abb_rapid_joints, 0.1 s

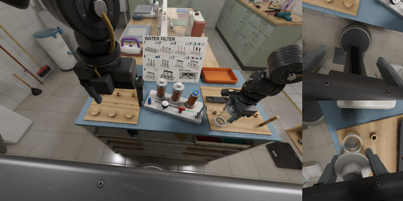R joints 118 51 -128 127 -67 5 -109, 418 -349 996, 0 0 -100, 100 0 0, 56. L joints 134 20 -82 137 -70 44 -142, 297 109 1220, 0 0 -100, 0 -100 0, 110. Torso joints 776. Camera 124 6 1463, 59 5 -80, 9 -100 0
T_ROB_R: MoveAbsJ [118.4,50.6,-128.1,127.0,-67.4,5.2,-108.5], vmax, fine, tool0;
T_ROB_R: g_MoveTo 56.1;
T_ROB_L: MoveAbsJ [134.3,20.3,-81.8,137.2,-69.7,44.1,-141.6], vmax, fine, tool0;
T_ROB_L: g_MoveTo 110.0;
Set_torso [776.1];

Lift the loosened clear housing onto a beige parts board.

T_ROB_R: MoveAbsJ [117.9,50.4,-128.1,127.0,-67.2,4.7,-108.5], vmax, fine, tool0;
T_ROB_R: g_MoveTo 46.2;
